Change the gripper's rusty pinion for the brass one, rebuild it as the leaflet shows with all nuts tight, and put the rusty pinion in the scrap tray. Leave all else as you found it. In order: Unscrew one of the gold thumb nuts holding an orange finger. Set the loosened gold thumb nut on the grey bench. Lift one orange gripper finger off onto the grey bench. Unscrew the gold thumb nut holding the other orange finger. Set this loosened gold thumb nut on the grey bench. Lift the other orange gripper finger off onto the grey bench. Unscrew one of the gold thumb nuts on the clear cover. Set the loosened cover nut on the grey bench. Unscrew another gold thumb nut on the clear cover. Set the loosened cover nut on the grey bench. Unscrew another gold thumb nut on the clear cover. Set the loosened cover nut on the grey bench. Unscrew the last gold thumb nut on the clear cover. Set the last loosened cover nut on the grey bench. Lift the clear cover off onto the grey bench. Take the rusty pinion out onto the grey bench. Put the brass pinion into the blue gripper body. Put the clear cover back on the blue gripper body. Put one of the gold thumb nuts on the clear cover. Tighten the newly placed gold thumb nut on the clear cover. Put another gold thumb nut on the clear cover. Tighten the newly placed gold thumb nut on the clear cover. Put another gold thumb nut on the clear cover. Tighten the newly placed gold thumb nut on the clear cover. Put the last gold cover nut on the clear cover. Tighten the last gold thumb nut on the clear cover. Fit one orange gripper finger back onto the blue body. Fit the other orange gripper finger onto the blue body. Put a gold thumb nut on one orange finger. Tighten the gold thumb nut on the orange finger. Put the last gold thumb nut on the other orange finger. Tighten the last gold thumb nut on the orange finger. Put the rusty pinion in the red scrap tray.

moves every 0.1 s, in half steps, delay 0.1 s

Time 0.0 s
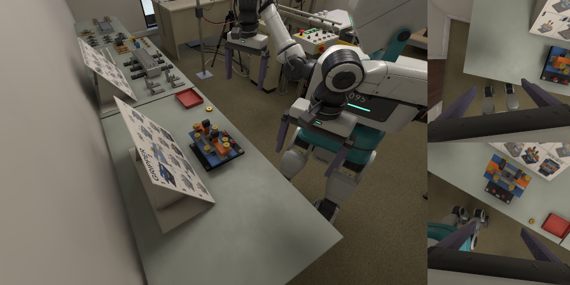C547 R524608423500600500422500563128e547556493 L556619336500600500422500563128e628563319

hold
B503500495
B511500482
B521499465
L496502499 B531499450
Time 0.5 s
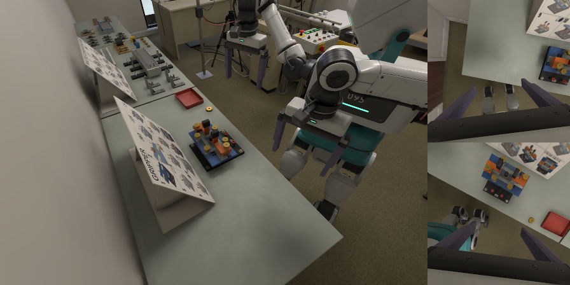C547 R522608426500600500426500567128e548556494 L549618337500600500426500567128e620563316

R498502500 L496502501 B537498440
B540498436
R499500503 B539498437
B534498443
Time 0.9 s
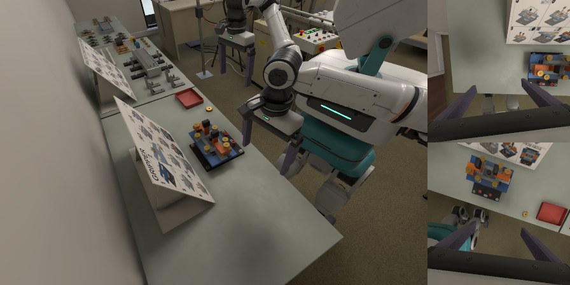C547 R514608434500600500440500580128e553556497 L524619342500600500440500580128e590563309

B527498454
B518499469
B508500486
R502498496 L503498498
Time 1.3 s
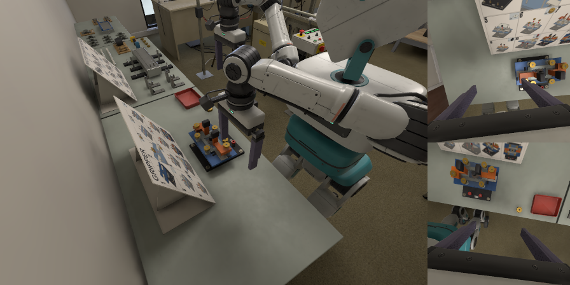C547 R510608440500600500448500586128e556556498 L511619347500600500448500585128e573563307

hold
R500500500
hold
hold
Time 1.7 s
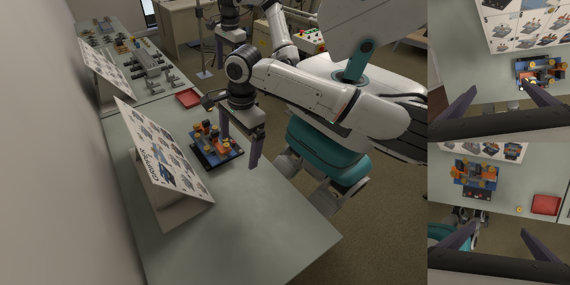C547 R510608440500600500448500585128e556556498 L512619347500600500448500585128e574563307

hold
E507502
E529509
E561519
E589528
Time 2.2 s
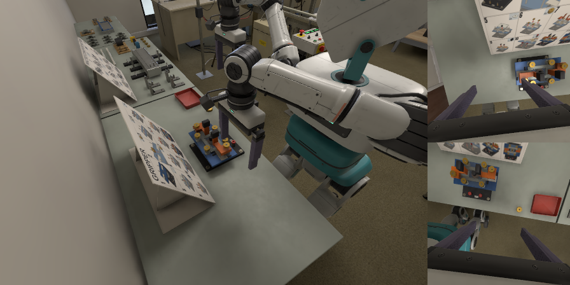C547 R510608440500600500448500585128e556556498 L512619347500600500448500585128e574563307

E602532
E593530
E565521
hold
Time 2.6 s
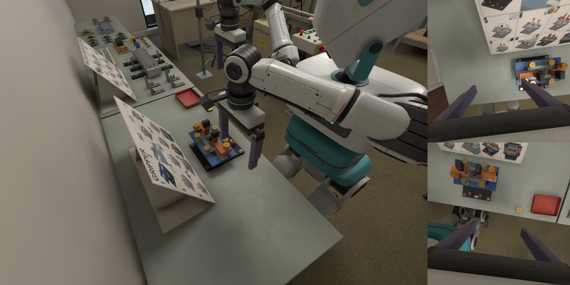C547 R510608440500600500448500585128e556556498 L512619347500600500448500585128e574563307

hold
hold
hold
hold
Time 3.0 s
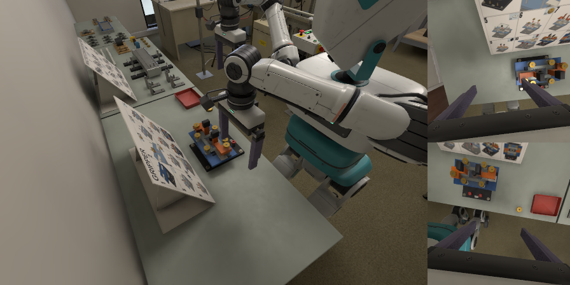C547 R510608440500600500448500585128e556556498 L512619347500600500448500585128e574563307

hold
R500500500500500500460 L516500486500498500500
R500500500500500500460 L533500469500496500500
R500500498500500500460 L549498451500494500500
R500500500 L563498441500494500500
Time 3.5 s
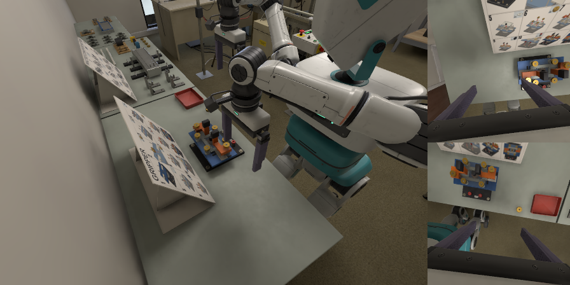C547 R510608440500600500448500585111e556556498 L518619341500600500446500584128e580562299

R500500500500500500460 L571496434500494500500
R500498500500500500460 L574496430500492498500e573496436
R500500500500500500460 L574498430500492498500e575498442
R500500500500500500480 L574498430500492498500e577506444
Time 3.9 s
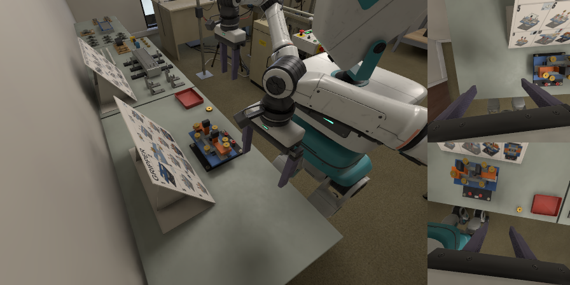C547 R510608440500600500448500585040e556556498 L532618328499600500442499581128e596561284

L574496430500492498500e577512448
L574496430500492498500e579516452
L574498430500492498500e581520458
L576498430498492498500e581524464
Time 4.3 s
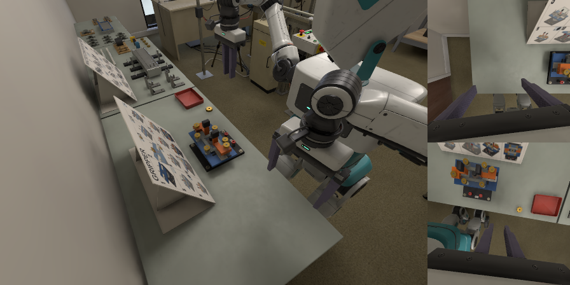C547 R510608440500600500448501585030e556556498 L548618313499600500437499578128e614565273

L574498430498492498500e581528468
L574498430500494498500e579532472
L572498432500494498500e577534478
L567498435500492498500e570534486
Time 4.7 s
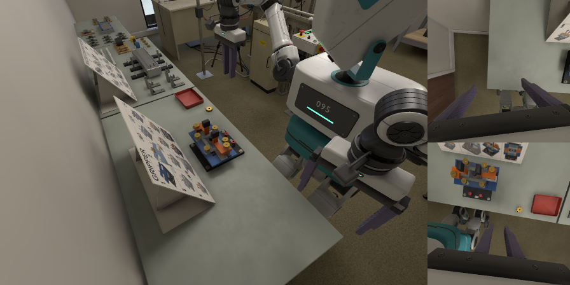C547 R510608440500600500448501585030e556556498 L564617297499600501433499574128e632572266

L555498449498494498500
L539498463498496498500
L520498480
hold
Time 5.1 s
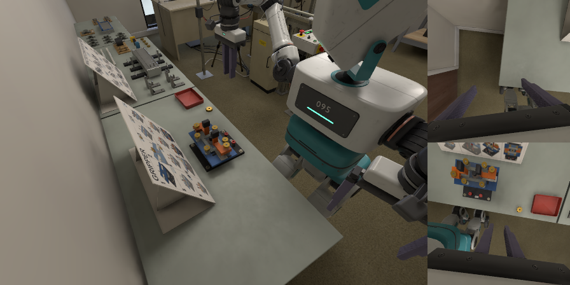C547 R510608440500600500448500585030e556556498 L575617287499600500430499571128e642578265

hold
hold
hold
R500502502500502500500
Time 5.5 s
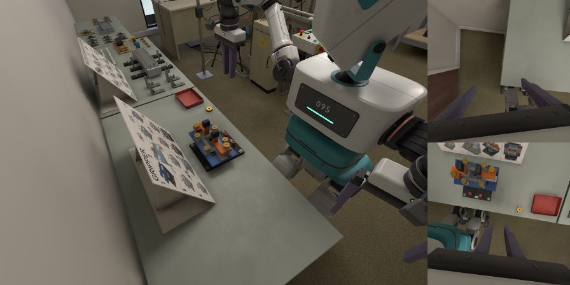C547 R510608440500600500448500585030e556556498 L575617287500600500430500571128e641577265

R498502506498506502500
R496504512494512502500e502524520
R494508516490520502500e497538530
R492514518488524502500e495548534
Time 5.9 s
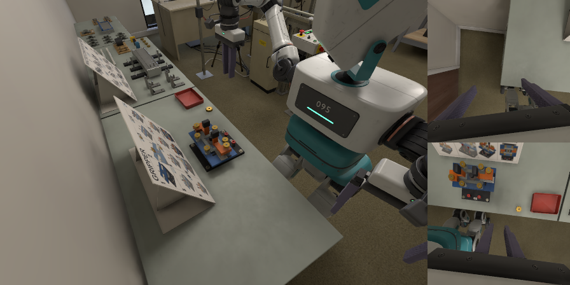C547 R509609443498600494458505591030e556561502 L575617287500600500430500571128e641577265

R490518516488528502500e491558536
R488522512486530500500e485568536
R486526508484532498500e479574532
R484528500484532498500e469578525
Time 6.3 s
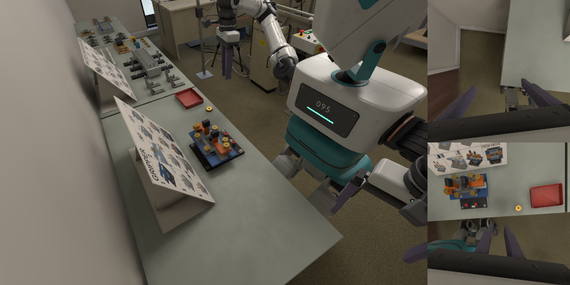C547 R507613445496599484478515596030e553576509 L575617287500600500430500571128e641577265

R482526490484530498500e464578519
R480524480486528498500e454574509
R481522472488526500500e448568499
R481518466490522500500e444560491
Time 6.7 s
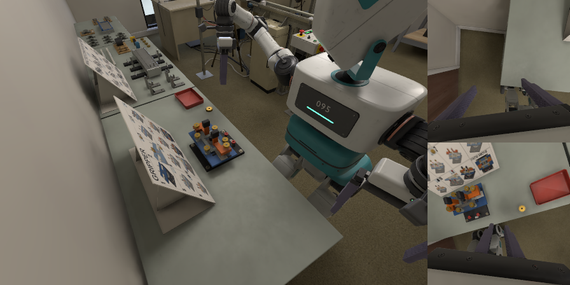C547 R503619441493596474499526597030e543592512 L575617287500600500430500571128e641577265

R481512462492518500500e438548481
R483506460494516502500e442538479
R485502462496514502500e451526477
R489498466496512502500e458514479
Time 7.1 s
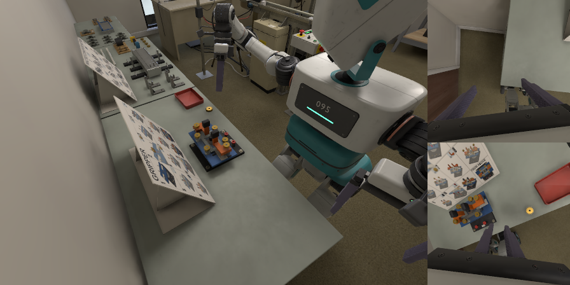C547 R499620432489595471511531595030e531601507 L575617287500600500430500571128e641577265

R491498472498510504500
R492496478498508504500
R496496486
hold
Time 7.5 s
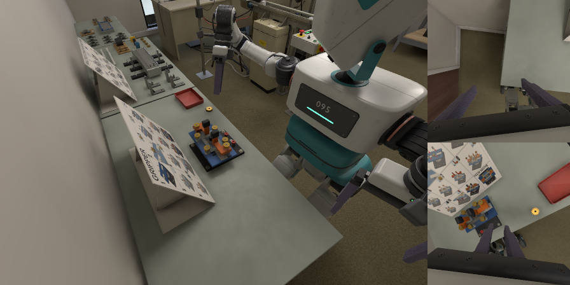C547 R497620427485594470516532593030e525603504 L575617287500600500430500571128e641577265

hold
hold
hold
R498502496498504498500
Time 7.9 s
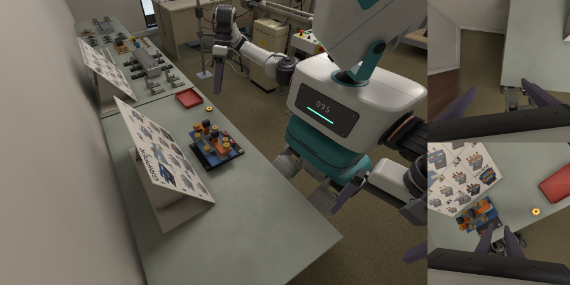C547 R497620427485594470516532593030e525603504 L575617287500600500430500571128e641577265

R494502488496508492500
R490502482496510488500
R489504476494514484500e472506477
R487504468494518480500e470500477 Le500500500
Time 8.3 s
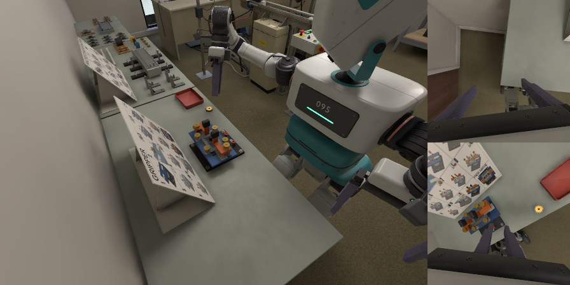C547 R495620423491594468526533591030e521604500 L575617287500600500430500571128e641577265

R485502462496522478500e465496467
R483502458498526478500e461492461
R481504456503528476500e461488459
R479504456507530476500e459476451
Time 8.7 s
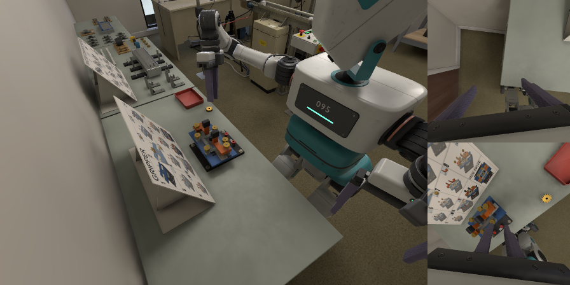C547 R492621414502595468548527583030e512602492 L575617287500600500430500571128e641577265

R479502456510534478500e463468451
R477500457514536482500e467460449
R475498461518538488500e471458449
R473496469520540492500e477452449
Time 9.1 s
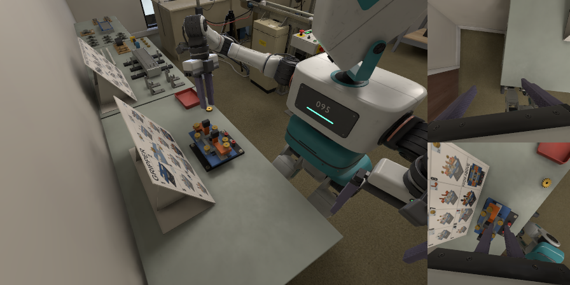C547 R487621405508597477572510569030e504594481 L575617287500600500430500571128e641577265

R472494477520542494500e485448454
R472490483520540498500e493446460
R472488489520538504500e499448464
R472488495518536506500e503454470
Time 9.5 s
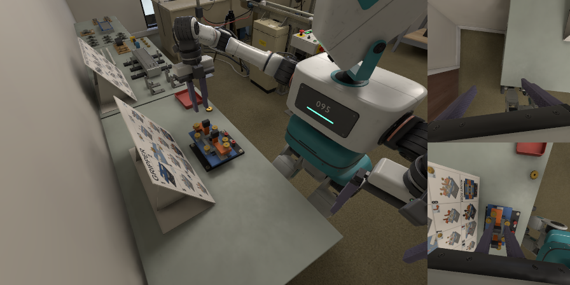C547 R481619401505599491590499544030e502582471 L575617287500600500430500571128e641577265

R476486499514532506500e505462476
R480488502510524506500e504468482
R486490504508516504500e504478488
R492494502504510504500e504488496
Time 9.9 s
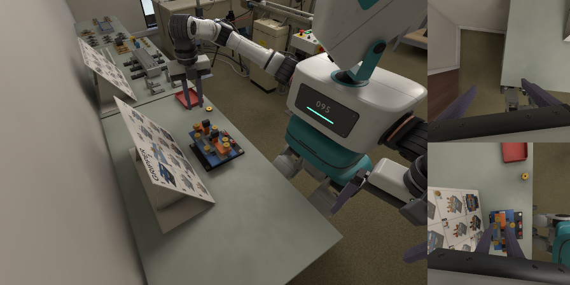C547 R476617402501600499597499526030e503575467 L575617287500600500430500571128e641577265

hold
hold
hold
R500512500e502498504
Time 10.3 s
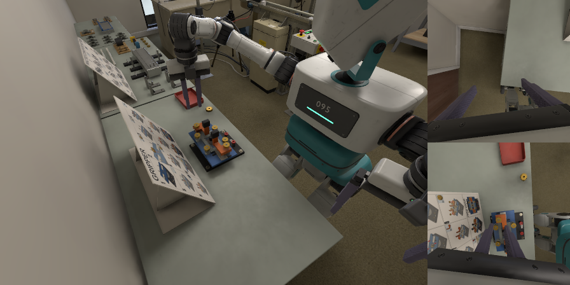C547 R476616402500600500597500524030e503575467 L575617287500600500430500571128e641577265

R500530500e506498510
R500554500500498498500e502510512
R498570500e496524514
R498570500500498500500e494526514
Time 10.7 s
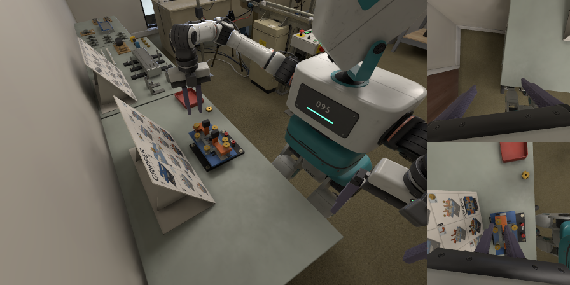C547 R476627402500600500597500525030e503577469 L575617287500600500430500571128e641577265

R500560500
R500544498500498500500
R500534500
R500530500
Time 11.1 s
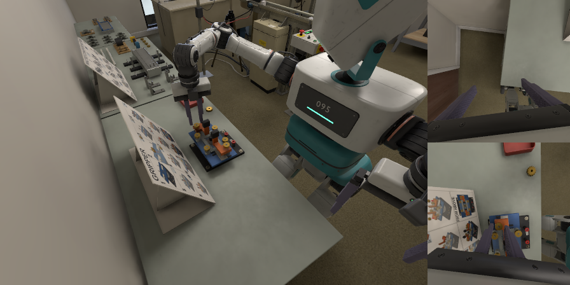C547 R476638402500600501596499526030e502581471 L575617287500600500430500571128e641577265

R500526500
R500516500
R500506500
hold
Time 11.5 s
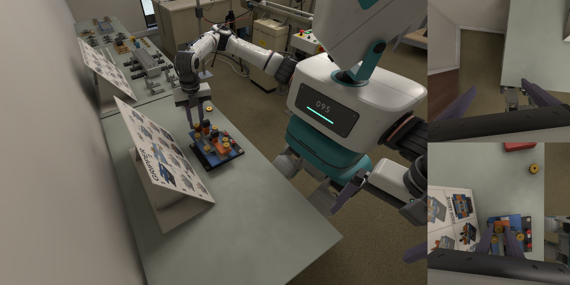C547 R476642402500600500596500526030e502583471 L575617287500600500430500571128e641577265

hold
R500500500498500500470
hold
R500498500500500500500
hold
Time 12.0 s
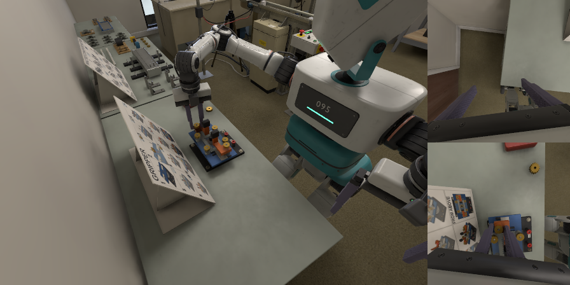C547 R476641402500600500596500526027e502583471 L575617287500600500430500571128e641577265

R500500500
hold
R500500500500476500500
R500500500500432500500
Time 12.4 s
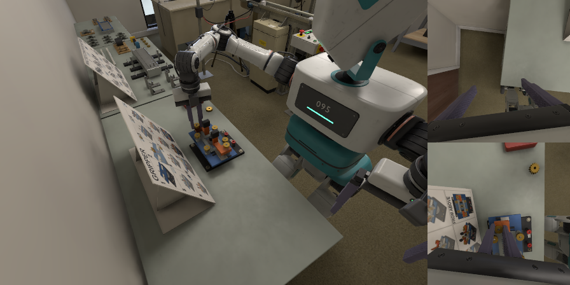C547 R476641402500600500592500540022e502583471 L575617287500600500430500571128e641577265

R500500500500402500500e500502500
R500500500500394500500
R500500500500392500500
R500500500500392500500
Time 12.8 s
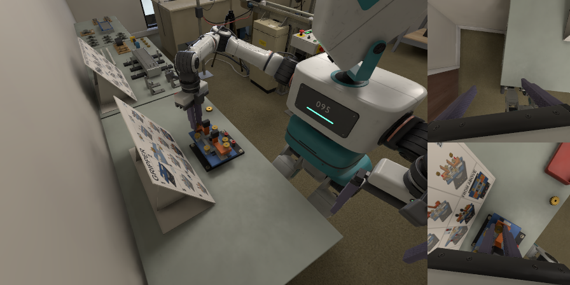C547 R475641401500600500544500590022e501584471 L575617287500600500430500571128e641577265

R500500500500392500500e498504500
R500500500500392500500
R500500500500392500500
R500500500500392500500
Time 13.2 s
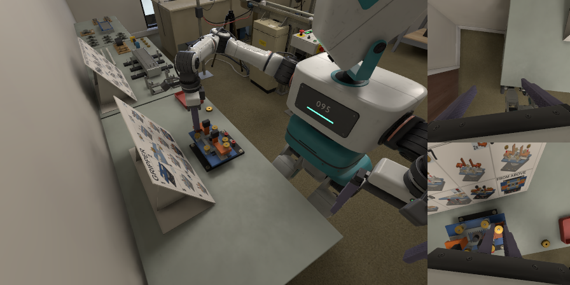C547 R475641401500600500465500594022e501586471 L575617287500600500430500571128e641577265

R500500500500392500500e500504502
R500500500498392500500
R500500500500392500500
R500500500500392500500e498504498
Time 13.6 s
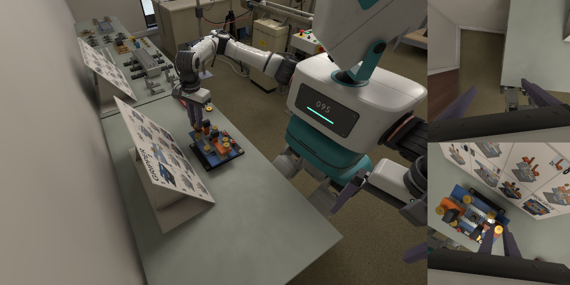C547 R475641401500600500408500538022e500588471 L575617287500600500430500571128e641577265

R500500500500392500500
R500500500500392500500
R500500500500392500500e498504498
R500500500500392500500
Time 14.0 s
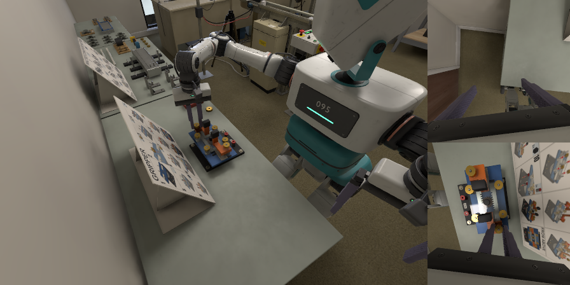C547 R475641401500600500409500459022e500589471 L575617287500600500430500571128e641577265

R500500500500392500500
R500500500500392500500
R500500500500392500500e500502500
R500500500500392500500
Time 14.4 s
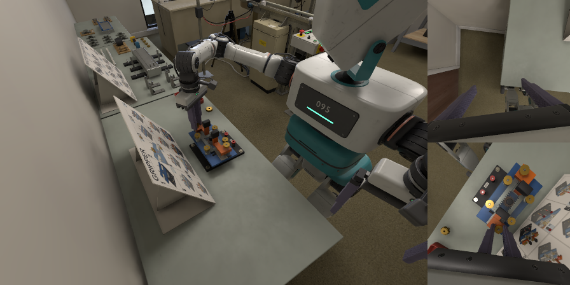C547 R476641401500600500478500402022e500590471 L575617287500600500430500571128e641577265

R500500500500392500500
R500500500500392500500e500502502
R500500500500392500500
R500500500500392500500
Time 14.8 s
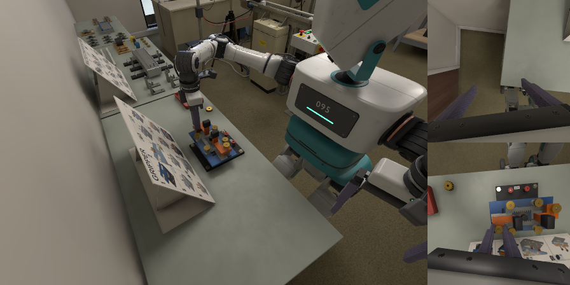C547 R476641401500600500547500412022e499591470 L575617287500600500430500571128e641577265

R500500500500416500510
R500500500500460500507
hold
hold
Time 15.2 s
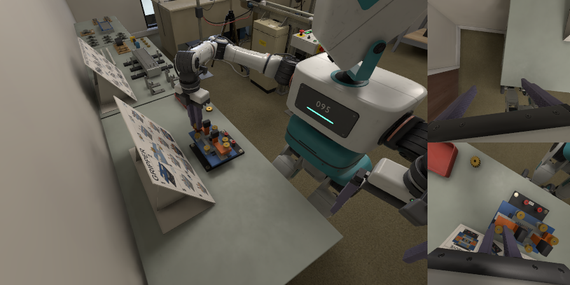C547 R475641401500600500577500436032e499592470 L575617287500600500430500571128e641577265

hold
hold
R500500500500526500500
R500500500500572500500e504490504
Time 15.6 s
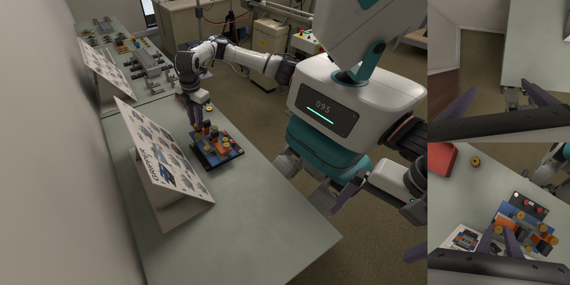C547 R476641401500600500566500425029e499592470 L575617287500600500430500571128e641577265

R500500500500606500500
R500500500500616500500
R500500500500616500500
R500500500500616500500e502494502
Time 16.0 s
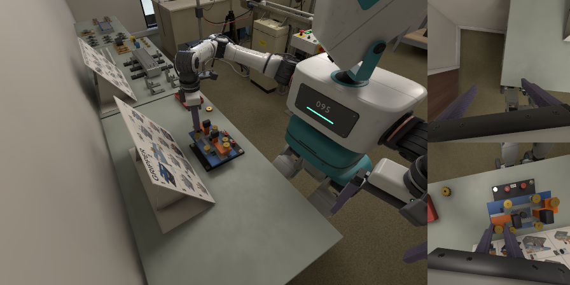C547 R475641402500600500496500400029e499591471 L575617287500600500430500571128e641577265

R500500500500616500500
R500500500500618500500e504488502
R500500500500618500500
R500498500500616500500
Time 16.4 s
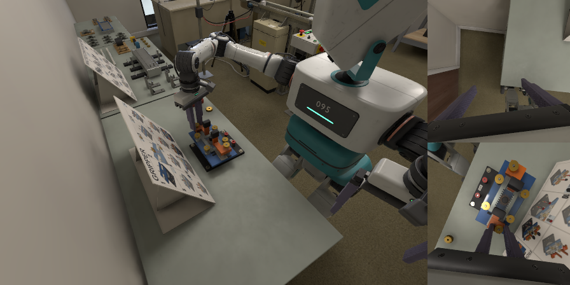C547 R475641401500600500420500440029e500589471 L575617287500600500430500571128e641577265

R502500500500616500500
R500500500500616500500e502490500
R500500500500616498500
R500500500500616498500
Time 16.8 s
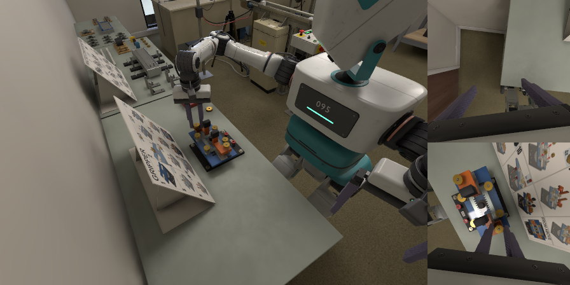C547 R476641402500600500406500534029e500588471 L575617287500600500430500571128e641577265

R500502500500618500500e502490498
R500500500500618500500
R500498500500616500500
R500500500500616498500e502490498
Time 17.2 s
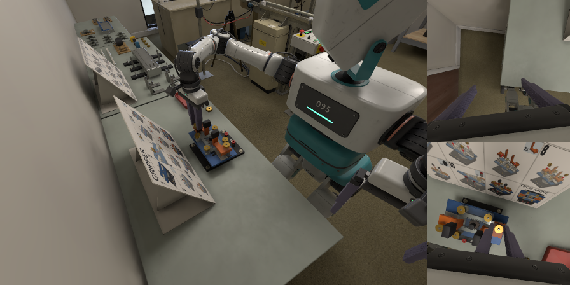C547 R476641401500600500457500590029e501586471 L575617287500600500430500571128e641577265

R500500500500616498500
R500500500500616500500
R500500500500616500500e504490500
R500500500500618500500
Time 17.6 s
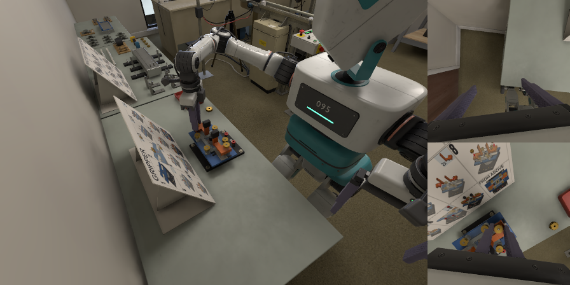C547 R476641401500600500542500591029e501584471 L575617287500600500430500571128e641577265

R500500500500618500500
R500500500500616500500
R500500500500590500500e504490500
R500500500500544500500
